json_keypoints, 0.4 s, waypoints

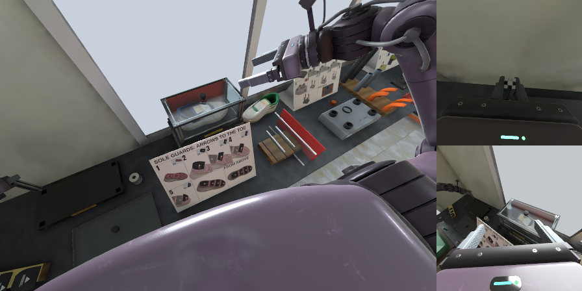R 449 -241 1378, 56 63 -54, 72 -69 -7, 110. L 611 682 1021, 74 9 -67, 13 -99 0, 20. Base. Camera 119 -23 1625, 49 -19 -85, -35 -94 0
{"right": {"points": [382.0, -316.6, 1442.5, 402.2, -195.9, 1382.0, 495.6, -286.0, 1373.4]}, "left": {"points": [521.9, 671.2, 1101.0, 613.3, 662.7, 1021.2, 608.3, 701.9, 1021.1]}, "base": [0.0, 0.0, 0.000]}

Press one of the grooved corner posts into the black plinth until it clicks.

{"right": {"points": [382.0, -316.6, 1442.3, 402.3, -195.9, 1382.0, 495.7, -285.9, 1373.3]}, "left": {"points": [518.2, 670.5, 1098.7, 608.4, 671.7, 1018.9, 605.9, 691.5, 1018.9]}, "base": [-0.1, -0.2, 0.000]}
